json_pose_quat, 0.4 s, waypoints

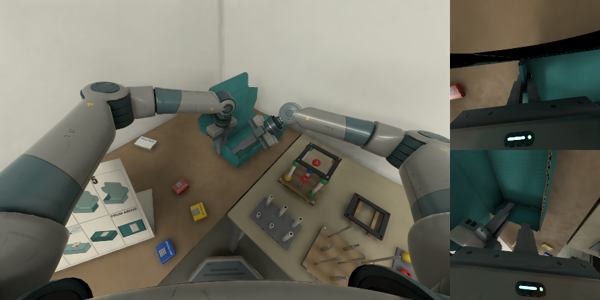R 573 -66 90, -5 71 -70, -83 -42 -37, 0. L 631 0 29, -1 6 -100, 64 -76 -6, 11. Base. Head -2 50. Camera 132 -4 626, 64 -2 -77, -4 -100 0
{"right": {"position": [0.573, -0.066, 0.090], "rotation": [0.328, -0.819, 0.424, 0.202], "gripper": 0.000}, "left": {"position": [0.631, 0.000, 0.029], "rotation": [0.032, -0.939, -0.343, -0.006], "gripper": 0.011}, "base": [0.000, 0.000, 0.000], "head": [-0.036, 0.872]}

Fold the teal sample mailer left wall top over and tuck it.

{"right": {"position": [0.572, -0.066, 0.078], "rotation": [0.322, -0.822, 0.425, 0.199]}, "left": {"position": [0.629, 0.001, 0.028], "rotation": [0.114, -0.932, -0.343, 0.033], "gripper": 0.006}}
